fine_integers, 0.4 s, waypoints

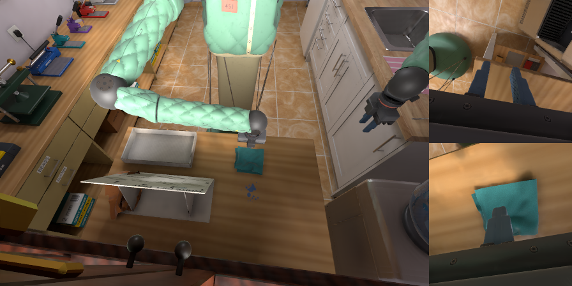R 548 86 91, -14 0 -99, 4 100 0, 0. L 507 514 228, 0 0 -100, 100 3 0, 33. Base. Camera 1025 19 868, -52 -10 -85, -11 99 -5
54821,8589,9058,-536,-30009,31,0,50683,51449,22785,21823,22595,-35,3297,0,0,0

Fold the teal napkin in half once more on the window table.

54384,7735,8212,-557,-30268,-702,2800,50644,51436,22777,21810,22609,-19,3297,5,2,1
